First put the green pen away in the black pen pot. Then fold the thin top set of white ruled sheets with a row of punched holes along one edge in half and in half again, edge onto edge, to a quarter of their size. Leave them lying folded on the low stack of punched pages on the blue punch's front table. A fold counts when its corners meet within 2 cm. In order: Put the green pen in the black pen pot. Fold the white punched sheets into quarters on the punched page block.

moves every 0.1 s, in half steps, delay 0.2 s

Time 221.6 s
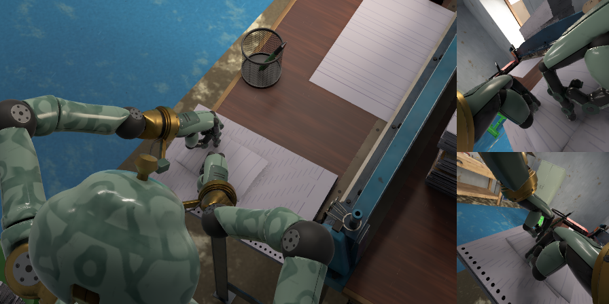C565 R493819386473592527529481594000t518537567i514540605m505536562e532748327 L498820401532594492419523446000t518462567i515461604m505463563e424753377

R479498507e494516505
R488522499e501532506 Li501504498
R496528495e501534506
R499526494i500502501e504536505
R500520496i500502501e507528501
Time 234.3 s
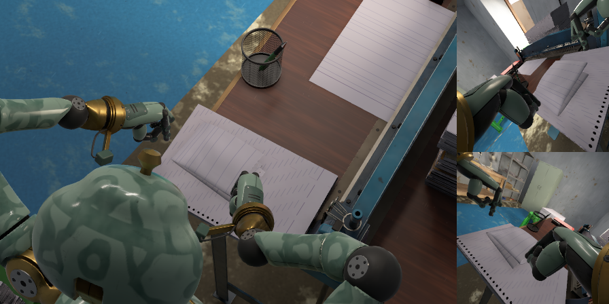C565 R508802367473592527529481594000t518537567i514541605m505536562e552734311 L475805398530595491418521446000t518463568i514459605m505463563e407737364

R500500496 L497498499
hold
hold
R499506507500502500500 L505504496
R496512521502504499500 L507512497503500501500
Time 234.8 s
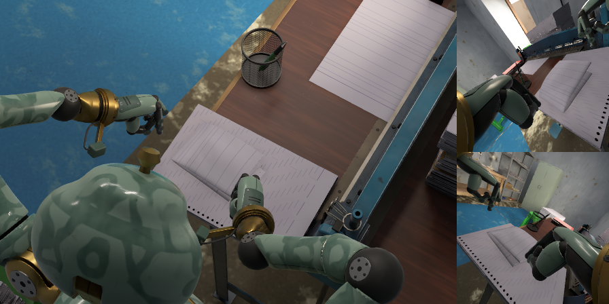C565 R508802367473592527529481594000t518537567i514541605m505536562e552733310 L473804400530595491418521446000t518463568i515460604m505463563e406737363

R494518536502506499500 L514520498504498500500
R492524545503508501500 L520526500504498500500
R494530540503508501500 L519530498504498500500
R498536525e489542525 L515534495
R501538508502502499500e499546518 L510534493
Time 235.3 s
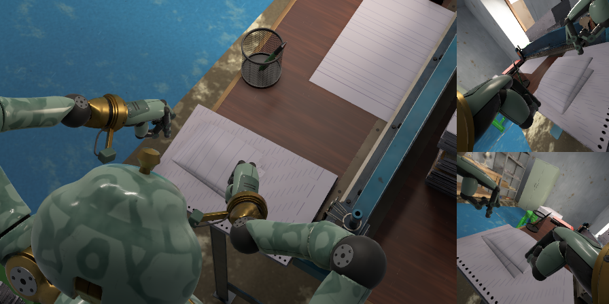C565 R506808377475592530535480592000t518537567i514541605m505536562e546739318 L477810400530595494419522446000t518463568i515460604m505463563e408741367

R502540495e501540513 L506532493
R503536492 L504530494
R501530493 L502526495
R500522496 L500520496
R503514497 L500514496
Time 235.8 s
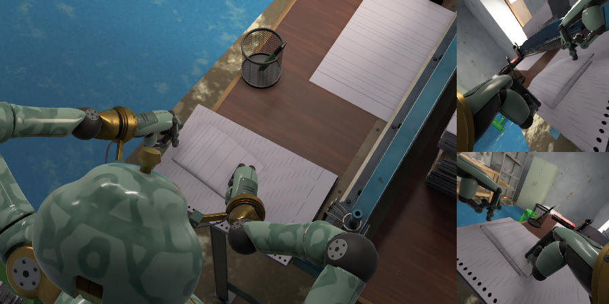C565 R507818378475592531536479591000t518537567i514541605m505536562e547748321 L479819400530595494419522446000t518463568i515460604m505463563e409750370

R503510497 L500510496
hold
L500504496
R501502497 L501504497
Li500499500
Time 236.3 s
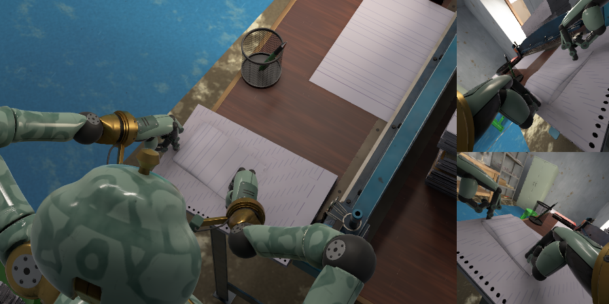C565 R507820378475592531536479591000t518537567i514541605m505536562e547750321 L479821399530595495419523446000t518463568i515460604m505463563e409752370

Ri500499500
hold
R497502499 L500504496i500499500
R496502500 L500506496
R495502502
R494504505
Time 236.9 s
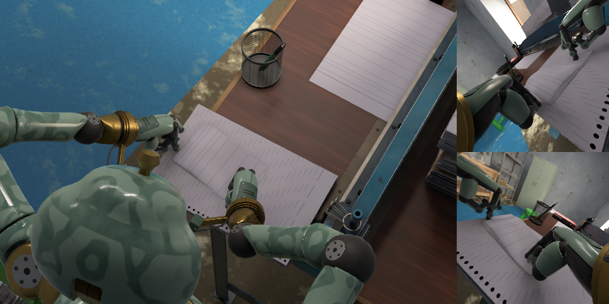C565 R507820378475592531536479591000t518537567i514540605m505536562e546750321 L480821400530595495419523446000t518463568i515462604m505463563e409752370

R492504506
R491502504
R492502506i500502501
R492502506
R493502503 Li499496501
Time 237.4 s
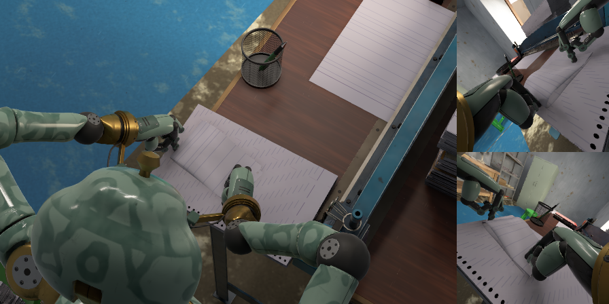C565 R505820379475592531536479591000t518537567i515539604m505536562e545750322 L480821400530595495419523446000t518463568i515462604m505463563e409752370

R495504502i499503501
Li499498501
Ri499503501 Li499498501
Li499497501
Ri499503501 L500508496i499496501
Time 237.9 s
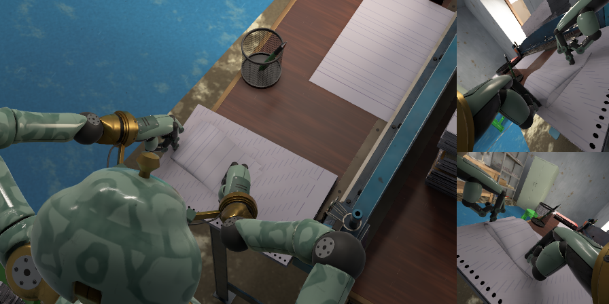C565 R504820380475592531536479591000t518537567i515539604m505536562e543751323 L479821400530595495419523446000t518463568i515461604m505463563e409752370

hold
Ri499504501
R500504500 Li499495501
R498506501 Li499496501
R499506503
R497506503
R495506504
R494506505
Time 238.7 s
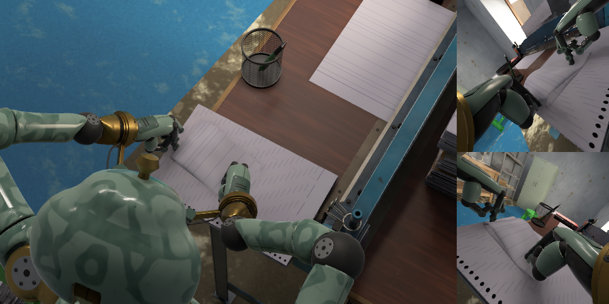C565 R504820381475592531536479591000t518537567i515538604m505536562e543751323 L479821399530595495419523446000t518463568i515461604m505463563e409753370

R492506506 Li499495501
R492506506i499506502 Li499495501
R494506505 Li499495501
R495506504 Li499495501
Ri499508502 Li499494501
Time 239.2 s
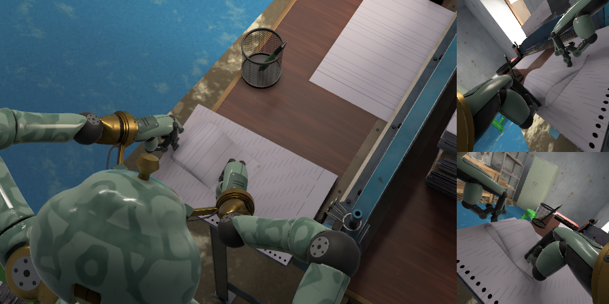C565 R502820382475592531536479591000t518537567i515538604m505536562e542751324 L479821399530595495419523446000t518463568i515461604m505463563e409753370

Li499494501
Ri499508502 Li499493501
Li499493501
Ri498508502 Li499492501
R500508500i498509502 Li499492501
R502512499 L501506497i498491501
R502514499 L498496501
R502516499 L497482503501502502500
Ri498510503 L500462500503512501500
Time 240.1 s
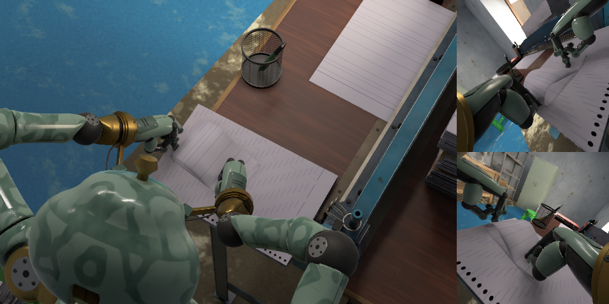C565 R502820382475592531536479591000t518537567i515539604m505536562e542752324 L479821399530595495419523446000t518463568i514458605m505463563e409752370

L504450494502520499500i499495500
L516456482504528498500i500501500
L531468471504532498500i501504499
L539490465502530499500i501504499
L539510465502526499500
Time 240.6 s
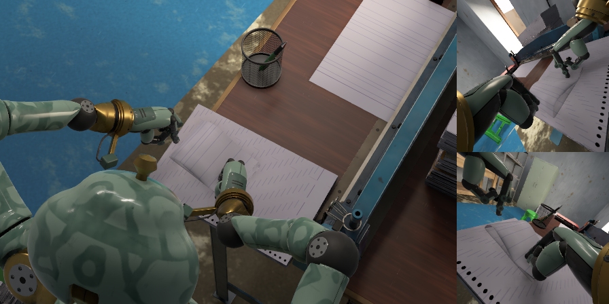C565 R502820382475592531536478591000t518537567i514540605m505536562e542752324 L481810397530595492411525461000t518463568i514456606m505463563e410744369

L525526478502516499500
L510534493
L501532502i500501500
L494526505
L490518507
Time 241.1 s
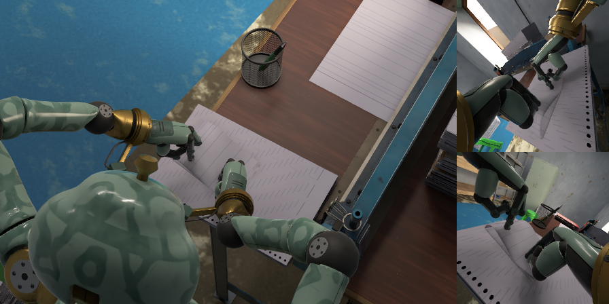C565 R502820382475592531536478591000t518537567i514540605m505536562e542752324 L487815391528595489406525476000t518463568i515459605m505463563e414749372

Ri498510502 L489512509
L485508511
L483506512i500503499
L484506514
L484506514i500505498
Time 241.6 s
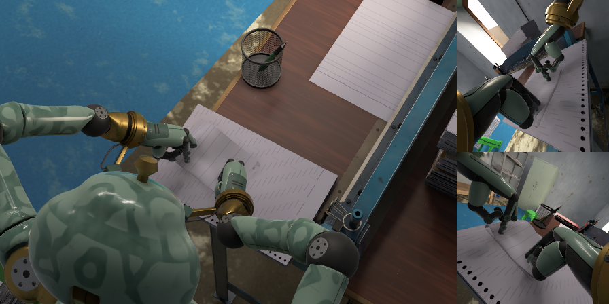C565 R502820382475592531536478591000t518537567i514540605m505536562e542752324 L483818392529595489406526476000t518463568i514457606m505463563e411752372

L487510510
L489514509i501507498
L491520510i501509497
L491522510
Ri499508502 L493520510i502512496
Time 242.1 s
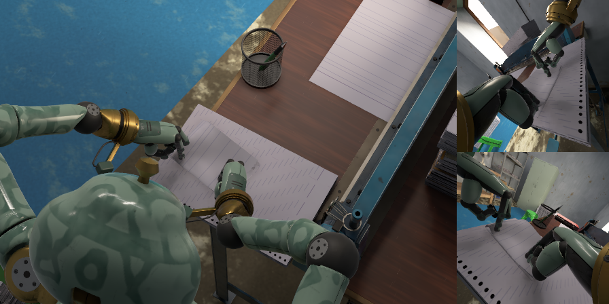C565 R502820382475591532535478591000t518537567i514541605m505536562e541752324 L481819393529595489406526476000t518463568i513453606m505463563e410753371

Ri499507501 L494522511i502514495
Ri499506501 Li502515495
Ri499505501 Li502516494
Ri498505501 Li503516494
Ri498505501 Li503517494
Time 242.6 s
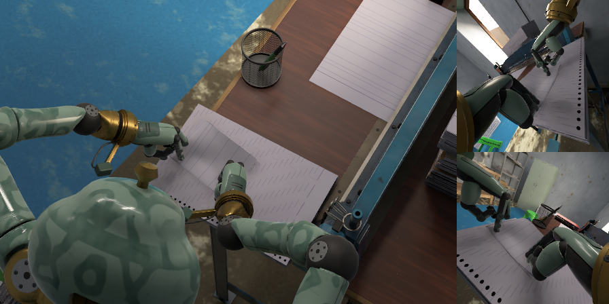C565 R502820382475591532535478591000t518537567i515543605m505536562e541752324 L480820394530595489407527477000t518463568i513454606m505463563e410754371

R504516505i498504500 Li503517493
Li503518493
hold
Ri498506501 Li503518492
Li504518492
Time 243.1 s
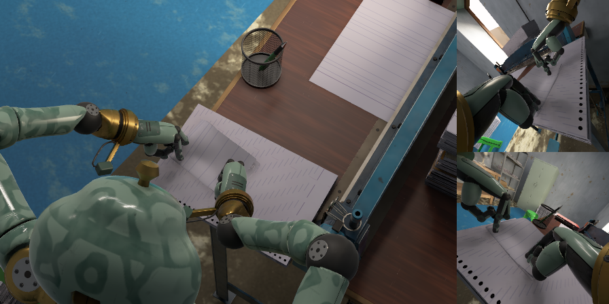C565 R502820382475591532535478591000t518537567i514541605m505536562e541752324 L481820394530595489407527477000t518463568i514457605m505463563e410754371

hold
Ri498506501 Li504518492
Ri498507501 L492516508i504519491
Ri498507501 L494510507
L495500504500494504500i504519491
Ri498508501 L496488502502486504500i504518491
L500482500502482504500i504513492
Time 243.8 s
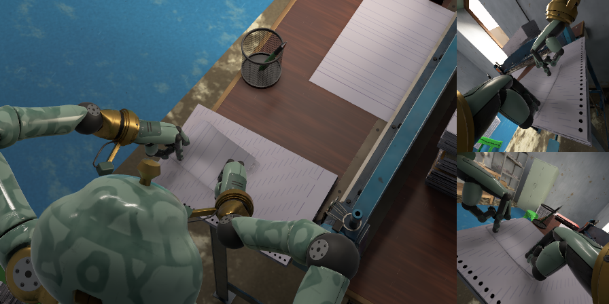C565 R502820382475591532535478591000t518537567i514540605m505536562e541752324 L481820394529595489407526476000t518463568i515462604m505463563e410753371

L500492500502482504500i501504498
R502516499i498510502 L500508500502486504500i499495503
L500520500i499493504
Ri497511502 L501522502i499494503
R502516499i497511502 L501520502i499495502
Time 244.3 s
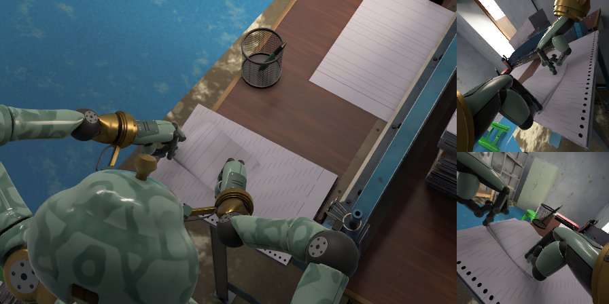C565 R502820382475592531536478591000t518537567i515540604m505536562e542752324 L480819394528596495410524463000t518464568i516468601m505463563e409751370

Ri497512502 L503514501i499494502
Ri498510501 L503512501
Ri498510501 L503508503i499494502
Ri498509501 L505502502i498493503
Ri498509501 L508486503i498492503
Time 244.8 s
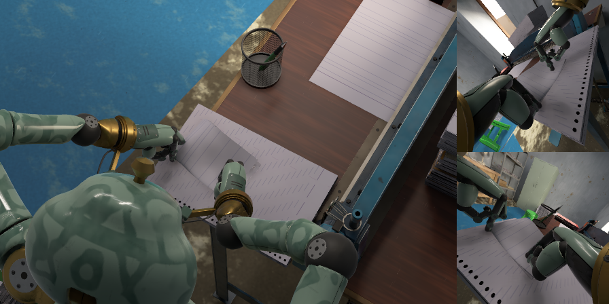C565 R502820382475592532536478591000t518537567i514542605m505536562e542752324 L479821394528596495410524463000t518464568i515465603m505463563e409753370

Ri498509501 L511462504
Ri498509501 L517456508i498492502
Ri498509501 L527474516
L526498519i500501500
Ri498509501 L511520515i500502499
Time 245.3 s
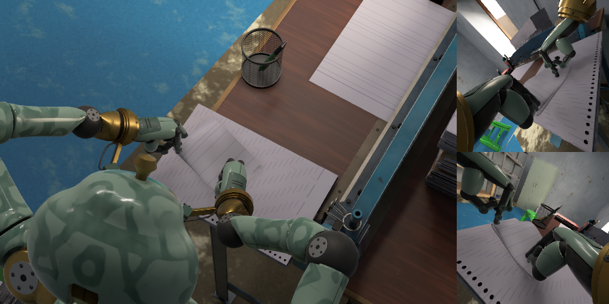C565 R502820382475592532536478591000t518537567i514542605m505536562e542752324 L482814396527596495410524463000t518463568i514457605m505463563e412746371

Ri498510501 L500530509i500502499
R502516499i498510501 L496530506
Ri498510501 L495526504i500502500
Ri498510501 L496524502i501503499
Ri498509501 L497526503
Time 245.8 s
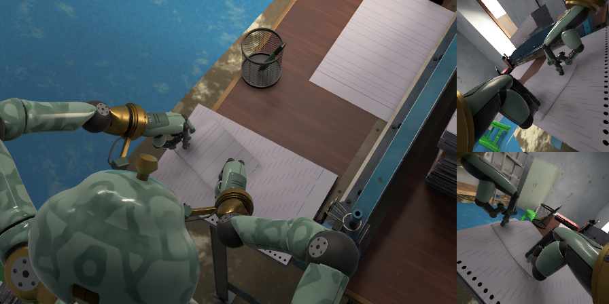C565 R502820382475592532536478591000t518537567i514542605m505536562e542752324 L484819399528596495410524463000t518463568i514459605m505463563e413751373

Ri498507501 L498526505i500502499
Li500503499
Ri498506500 L499520503
Ri498506500 L499508503i500504499
Ri498505500 L501488502
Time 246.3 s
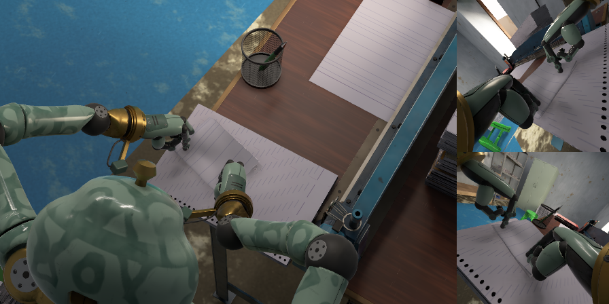C565 R502820382475591532535478591000t518537567i514544606m505536562e541752324 L483819399529596495410525463000t518463568i514458605m505463563e413753373

Ri498506500 L507470506i501505498
Ri498507501 L520464511
Ri498508501 L525478513i500499500
Ri498509501 L519506513i500498501
Ri498509501 L508524512i499497501
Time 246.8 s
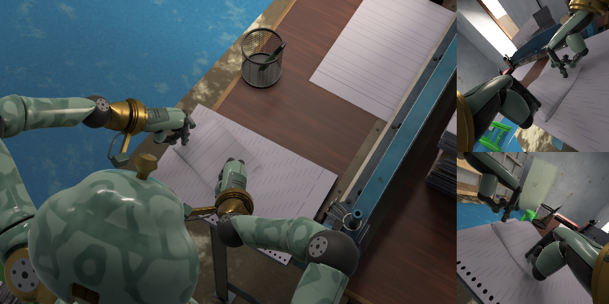C565 R502820383475592532536478591000t518537567i514541605m505536562e542752324 L486814401528596495410524463000t518463568i515463603m505463563e416747373

Ri498509501 L500528509
Ri498509501 L496528506
Ri498509501 L497528503i500500501
Ri498509501 L497526503i500501500
Ri498508501 L498526505i500499500
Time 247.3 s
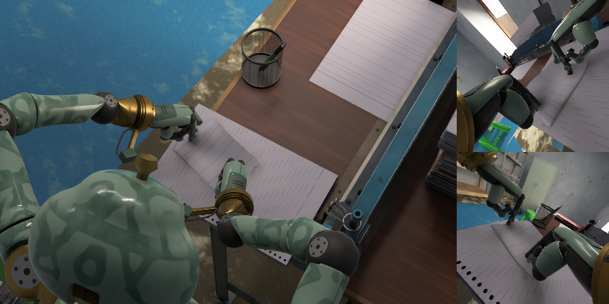C565 R502820382475592532536478591000t518537567i514542605m505536562e542752324 L487818403528596495410524463000t518463568i515461604m505463563e417752375

Ri498507500 L500524504i500499500
Ri498506500 L500522504i500498501
Ri498506500
Ri499505500 Li499498501
Ri499505500 Li499498501
